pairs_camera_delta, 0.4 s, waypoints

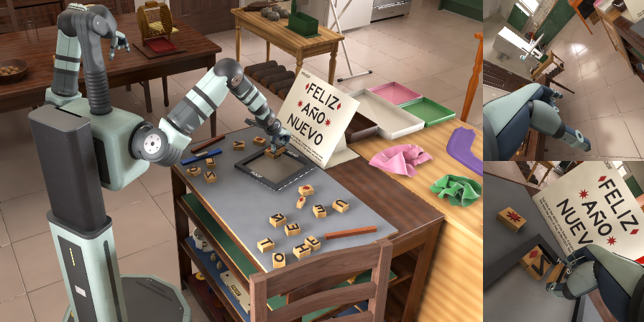R 142 -48 1947, 0 84 55, 71 -39 59, 23, tips 13 15 104, 13 64 105, 5 37 53, -9 36 46. L -476 -419 2026, 0 83 55, -53 47 -71, 60, tips 13 11 103, 13 -88 104, 5 -37 62, -8 -34 55. Base. Camera 1108, 0 -83 -55

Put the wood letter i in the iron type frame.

R: position x=+3 y=+17 z=+14 rotation rx=-1.0 ry=+0.7 rz=-0.1 grip=-15 thumb thumb_x=+1 thumb_y=+13 thumb_z=-2 index index_x=+1 index_y=-13 index_z=-2 middle middle_x=+0 middle_y=+0 middle_z=+0 ring ring_x=+0 ring_y=+0 ring_z=+0 | L: position x=+0 y=+0 z=+1 rotation rx=+0.0 ry=+0.1 rz=+0.0 grip=+1 thumb thumb_x=+0 thumb_y=+0 thumb_z=+0 index index_x=+0 index_y=-1 index_z=+0 middle middle_x=+0 middle_y=+0 middle_z=+0 ring ring_x=+0 ring_y=+0 ring_z=+0 | base forward=+0 left=+0 turn_left=+0.0
